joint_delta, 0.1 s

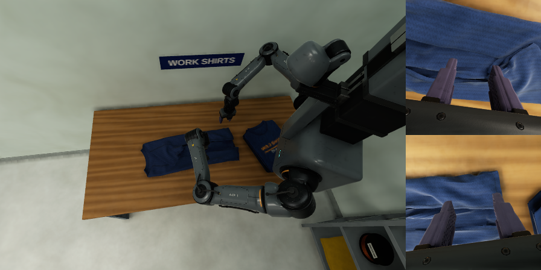R joints 71 52 -106 112 -65 -22 19, 358 -253 160, 0 0 -100, -78 -62 0, 54. L joints 52 14 -77 80 -79 -42 93, 452 30 140, 12 -1 -99, 79 61 9, 46. Torso joints 608. Base. Camera 335 458 1271, 10 -44 -89, -93 -37 8

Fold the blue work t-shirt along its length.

R492497496495509493496503 L517500457530499522553500 B500500500
